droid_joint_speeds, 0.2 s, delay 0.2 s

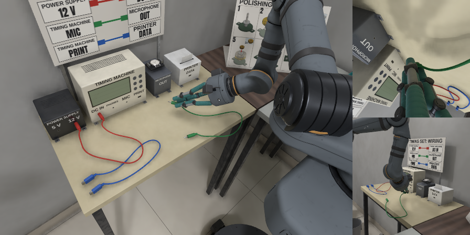R joints -23 66 66 127 -54 -68 93, 582 37 57, 64 51 -58, -45 -36 -82, 14. Torso joints 842. Camera 138 429 633, 50 -44 -75, -59 -80 7

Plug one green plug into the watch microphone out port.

[-0.39, 0.15, 0.03, 0.04, 0.83, -0.26, 0.15, 1.00, 0.000]
